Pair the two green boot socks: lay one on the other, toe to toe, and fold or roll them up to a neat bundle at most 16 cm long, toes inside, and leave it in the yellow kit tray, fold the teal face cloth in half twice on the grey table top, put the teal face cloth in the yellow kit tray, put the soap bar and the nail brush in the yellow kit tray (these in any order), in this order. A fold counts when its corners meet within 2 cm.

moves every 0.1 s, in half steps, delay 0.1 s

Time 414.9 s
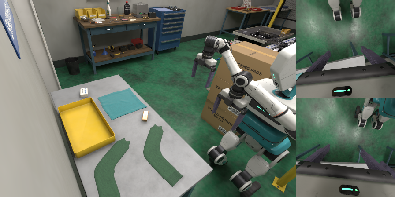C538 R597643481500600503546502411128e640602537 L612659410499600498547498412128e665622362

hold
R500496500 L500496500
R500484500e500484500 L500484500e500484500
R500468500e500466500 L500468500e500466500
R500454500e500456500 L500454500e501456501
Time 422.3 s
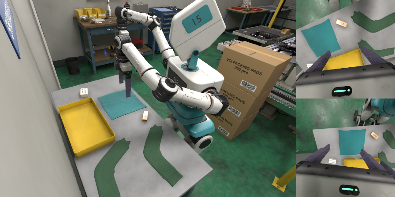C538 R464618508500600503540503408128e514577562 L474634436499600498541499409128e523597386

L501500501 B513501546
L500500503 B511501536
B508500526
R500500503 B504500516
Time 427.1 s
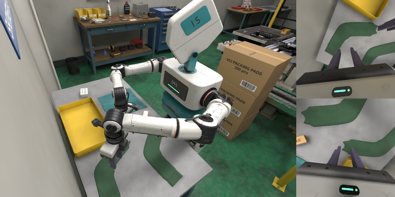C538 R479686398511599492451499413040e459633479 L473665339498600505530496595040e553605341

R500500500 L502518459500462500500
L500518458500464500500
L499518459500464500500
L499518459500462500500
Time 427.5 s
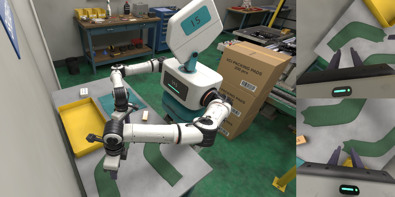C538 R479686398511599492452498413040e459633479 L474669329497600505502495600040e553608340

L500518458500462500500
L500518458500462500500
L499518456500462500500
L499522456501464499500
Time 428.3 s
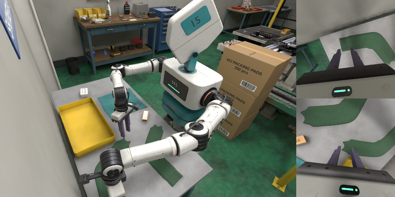C538 R479686398511599492452498412040e459633479 L476683310495600505455494589040e549616341

L499516490499500501500
hold
L501498499
R499506499 L499506499
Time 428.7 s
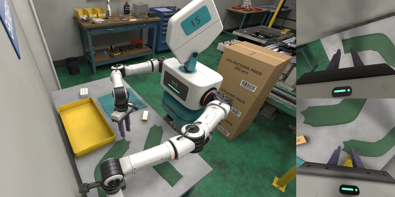C538 R479686398511599492452498412040e459633479 L476687307495600505455494589040e547620342

R499530499 L497530500
R499556496 L499556501
R499564496 L500564500
R499556496 L500558500
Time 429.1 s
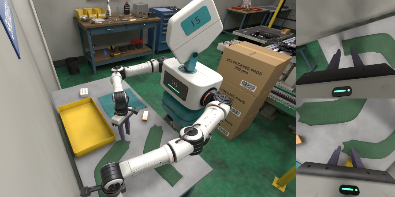C538 R479694397511599492452498412040e459636479 L476695307495600505455494589040e546623342

R499542499 L499540501
R499528501 L499524501
R499512501 L499512499
hold
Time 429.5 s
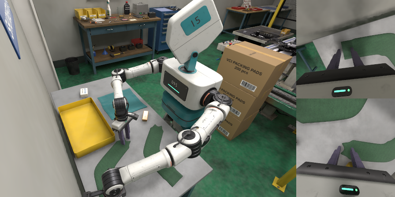C538 R478702397511599492452498412040e460641480 L476703307495600505455494589040e546628342

L500500500
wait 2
L500500500
L500502500
L499506501
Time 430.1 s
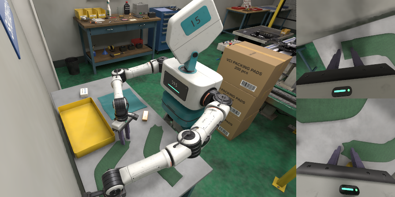C538 R478702397511599492452498412040e460641480 L476703307495600504455494589040e546628342

L499510501
L500500500
hold
hold
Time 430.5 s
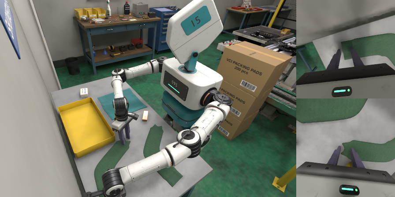C538 R478702397511599492452498412040e460641480 L476704307495600504455494589040e546628343

hold
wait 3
R500504500 L499500501
R500508500
R500510500
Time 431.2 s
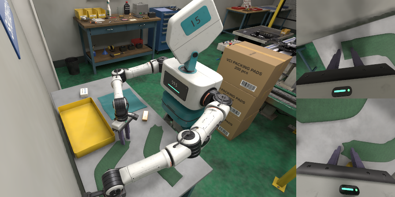C538 R478702397511599492452498412040e460641480 L476704307495600504455494589040e546628342

R500510500
R500500500
hold
hold
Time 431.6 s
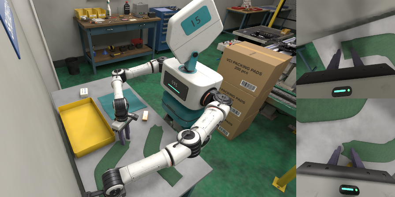C538 R478703397511599492452498412040e460641480 L476703307495600504455494589040e546628343

hold
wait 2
R497502494 L497500506
R493502490500500500486 L493502513500500500486
R493502487 L491502514
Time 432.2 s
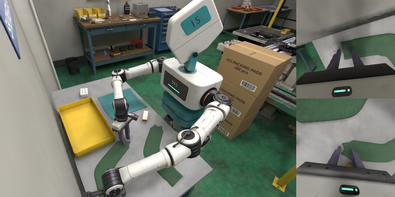C538 R478703397511599492452498412041e460641480 L475703308495600504455494589040e546628343

R493502487500500500473 L493500513500500500473
R493500487 L493500513
R493500487500500500468 L494502511500500500493
R496502490 L496500510500500500493
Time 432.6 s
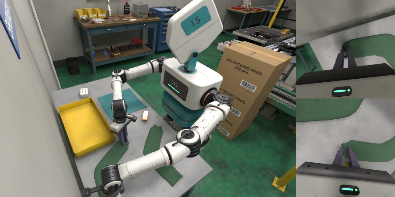C538 R476703394511599492452498412013e461641477 L474703311495600504455494589013e545628343

R497502494 L497500506
L499500501500500500495
hold
hold
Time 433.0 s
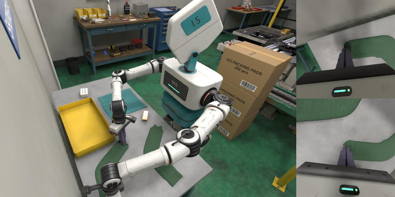C538 R476703393511599492452498413002e461641476 L473703312495600504455494589002e545627343

R501470501 L503472500
R503438503 L507440501
R511416511500498500500 L520414509500496500500
R521408519501494499500 L531406517501494499500
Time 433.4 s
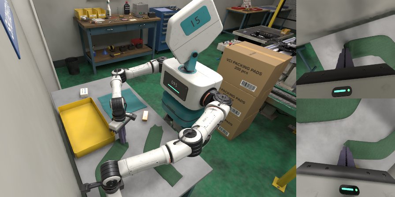C538 R476696393511599491452498413002e461637476 L474697312495600504455494589002e547624341

R524402521501494499500 L539404520501494499500
R524406524501494499500 L545406523501494499500
R530420530500492500500 L552418527501492499500
R537436534500490500500 L562434534501490499500
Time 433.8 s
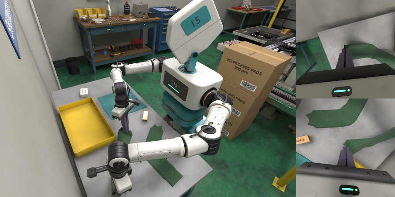C538 R481675397512599492455498411002e459628478 L482676316494600504451494587002e558612335

R544458541501486499500 L575456541501486499500
R548476548501482499500e494478523 L586474547501482499500e588478475
R553490551501480499500e494474528 L593488549501480499500e591488478
R553498551501482499500e496484524 L593498549503482497500e586500482
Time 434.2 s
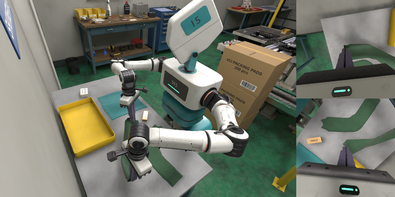C538 R490665406512599493465497407002e458622482 L498666325494600502442494581002e576605330

R548512546501488499500 L582512543503488497500e572508488
R539522537501494499500 L566524536503494497500
R534530531501496499500 L555536530
R531538526 L548544526501498499500
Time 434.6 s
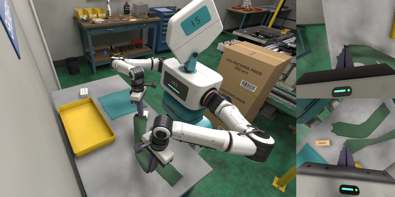C538 R501667417513599494473497404002e457621487 L516667335493600502435494576002e593606327

R530548519 L541552519
R528554511 L535556513
R534556509 L535556510
R540552509 L540552509
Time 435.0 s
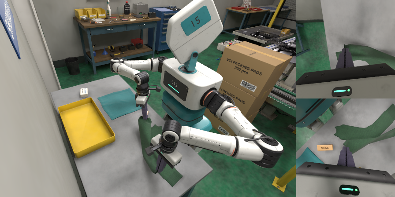C538 R507677421513599495474498403002e457627488 L525678339494600503435494575002e601612325

R542548509 L542550509
R541546510 L542546509
R540542509 L540540509
R538536507 L537534509
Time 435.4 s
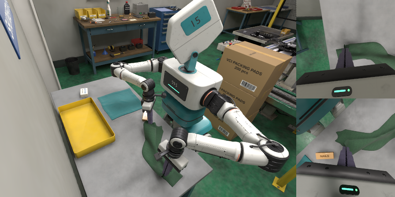C538 R516688423513599495474498403002e458633485 L534689341494600503435494575002e609618325

R535532507 L535532507
R532530507 L534530506
R527534507 L528534506
R523534506500500500520 L523534506500500500519
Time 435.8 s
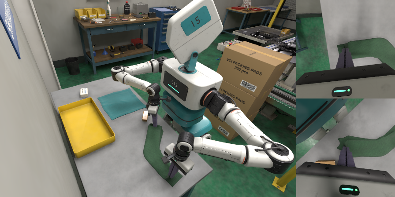C538 R524696425513599495474498403002e459637481 L542697343494600503435494575002e617622326

R514522503 L513522501
hold
L500500500
hold
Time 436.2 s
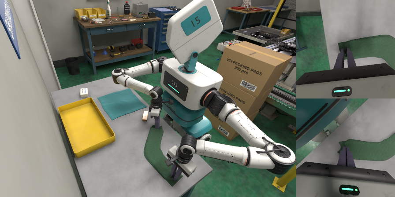C538 R527701425513599495474498403002e460640479 L545702343494600503435494575021e619624327

hold
R499500501500500500528 L500500500500500500528
R501498507 L506498494
R503496514 L510496487
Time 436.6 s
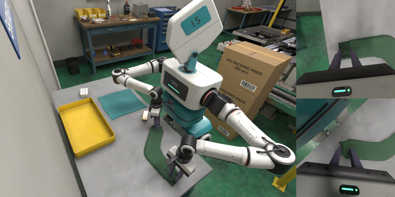C538 R527701425513599495474498403044e460640479 L545701343494600503435494575043e619624327

R506496520 L514496483
R506496523 L516498482
R503498514 L510500487
R501500504
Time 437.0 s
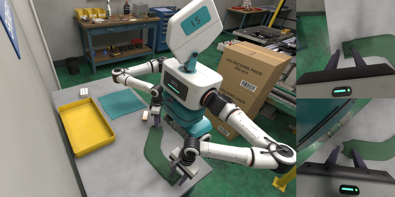C538 R528700429513599494474498403050e459640481 L548701340494600503435494575049e624625329

hold
hold
R500488500 L500458503
L499422504
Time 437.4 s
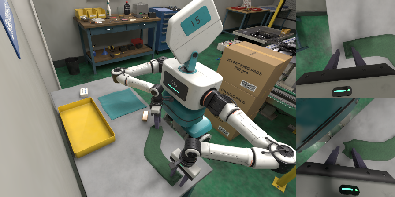C538 R528700430513599495474498403050e459640481 L548700340494600503435494575049e624625329

L500442503
hold
hold
L500500500
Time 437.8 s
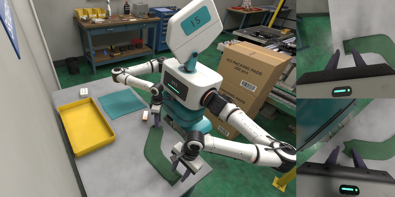C538 R528698430513599495474498403050e459639481 L548690340494600503435494575049e625624329

R496494499 L499500507500502500510
R470472484 L490498541499512499500e473480493
R441448474500500500484 L481498578497526497500e448468484
R419448484500504500500 L478498595497532497500e428464484
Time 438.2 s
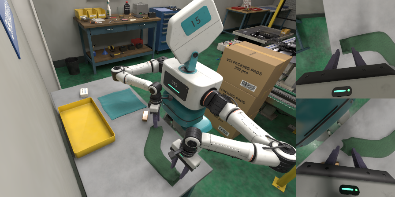C538 R524694428513599495474498403050e459637482 L546690346495600502440495580049e622622328

R409462499501508499500 L478500597497532497500
R404476514501508499500 L477498596499530499500
R401484522500510500500 L477498596499532499500
R398486525501512501500 L477496596499532499500
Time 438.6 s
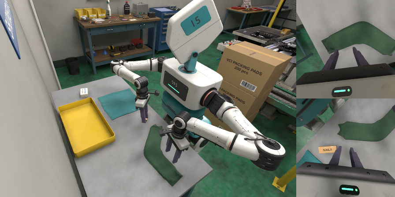C538 R504686428514599494469499405034e456632496 L541689367497600501460498592059e604614325

R397486526501512501500 L478498595499532499500e382460520
R398488525503510500500 L477500593499532499500
R397488523500510500500 L477498593499530499500
R397488523501512501500 L477498593499530499500
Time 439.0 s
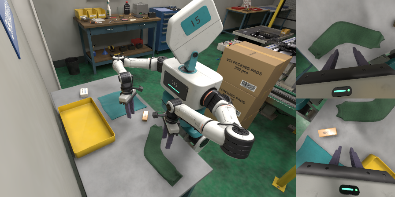C538 R481683434514599494461500408034e456631511 L535689387499600498484501599059e577606329

R398488525501512501500 L475498595497532497500
R399486523501512501500 L475498595497532497500
R398486525503512500500 L477498596500530497500e408486580
R398486525501510501500 L477498596500530497500e417490584
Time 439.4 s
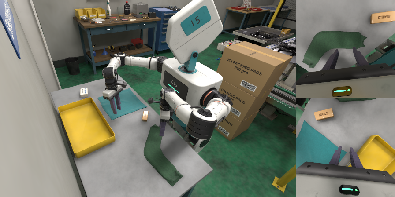C538 R458680439514599494453501412034e457630519 L529688408500600495508504600059e551602344

R398488525501510501500 L478498589499530499500
R397488526501512501500 L487500555500518500500
R397488523501512501500 L494500517501506501500
R398488522501512501500
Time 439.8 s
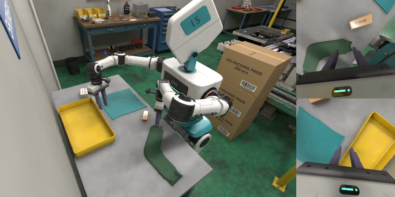C538 R435678445514599493446502416034e457628520 L525688424501600494525506597059e536601360

R407490522501510501500
R441494514 L500500500
R479498504
hold
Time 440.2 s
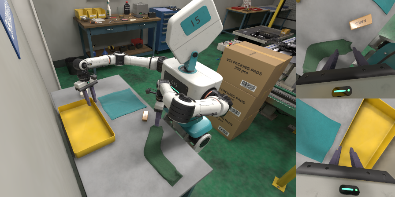C538 R419676449514599493441503419034e456626515 L524688424500600495525505597059e536601360

hold
hold
R501500499500502500500
L501516501
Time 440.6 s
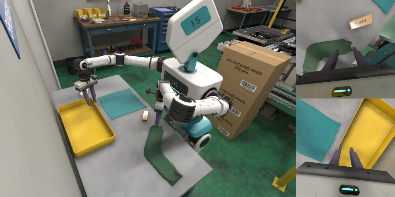C538 R419676449513599493441502419034e456626515 L525688424500600495525505597059e536601360

R500500500 L501542504
L503558506500498500500
L501556507
L501542504
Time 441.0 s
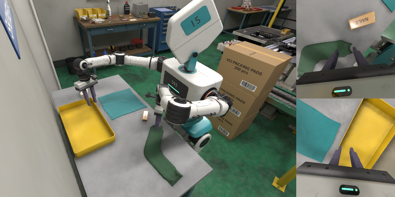C538 R419676448513599493441502419034e456626515 L525697425501600495524505597059e534605361

L500528503
L499516499
L499508490
L497502483500500500480
